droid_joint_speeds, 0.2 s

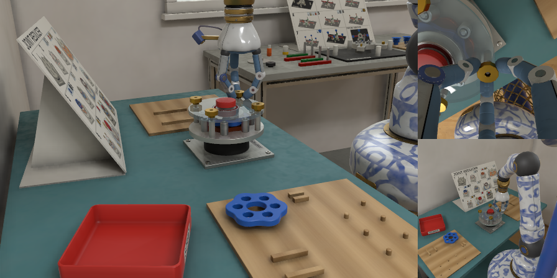R joints 8 13 -26 115 7 54 122, 393 -197 111, 1 0 -100, -94 -35 -1, 20, tips 0 -18 147, 15 10 147, -15 8 146. Torso joints 461. Base. Camera 758 666 361, -30 -88 -36, -94 33 -3

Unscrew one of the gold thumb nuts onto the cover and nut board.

[0.22, -0.03, 0.28, 0.01, -0.12, -0.01, -1.97, 0.96, 0.000, 0.000, 0.000, 0.000, 0.000, 0.000, 0.000, 0.000, 0.000, 0.000, 0.000, 0.000, 0.00]
